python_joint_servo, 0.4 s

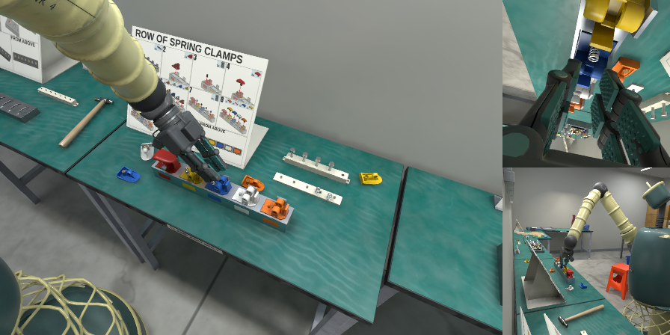R joints 146 11 27 121 -74 -68 -33, 642 -216 101, 17 -62 -77, 96 27 0, 24. Torso joints 465. Base. Camera 377 -571 637, 48 42 -77, 67 -74 1
arm.servo_j([2.544, 0.196, 0.473, 2.115, -1.295, -1.195, -0.573])
arm.gripper.move(0.024)
torso.move(0.465)
base.move(0.000, 0.000, 0.000)

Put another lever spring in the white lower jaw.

arm.servo_j([2.507, 0.239, 0.410, 1.919, -1.159, -1.313, -0.607])
